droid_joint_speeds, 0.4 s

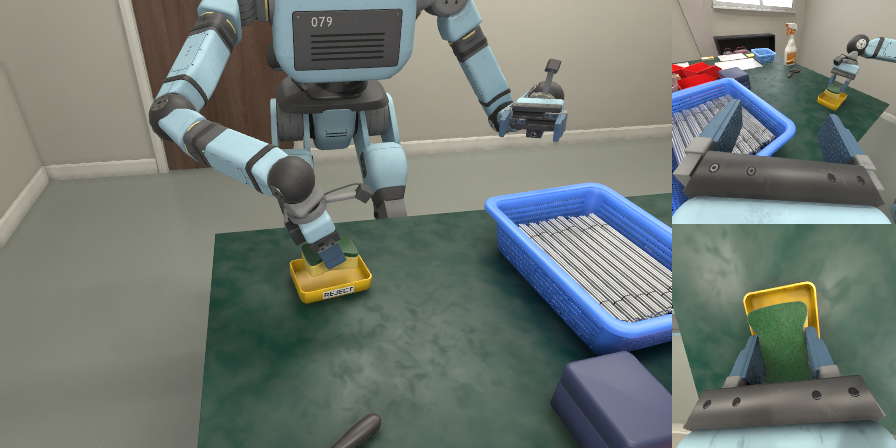R joints 61 23 -62 67 -101 83 -63, 720 -141 77, -6 37 -93, 99 16 0, 49. L joints 7 33 -2 119 71 -38 144, 583 295 234, 77 -63 -7, -64 -76 -13, 94. Torso joints 255. Camera 1394 -244 604, -81 14 -57, 16 99 1

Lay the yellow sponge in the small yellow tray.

[-0.03, -0.01, -0.01, -0.02, -0.01, -0.03, -0.02, 0.50, 0.00, 0.00, 0.00, 0.00, 0.00, 0.00, 0.00, 0.00, 0.000]
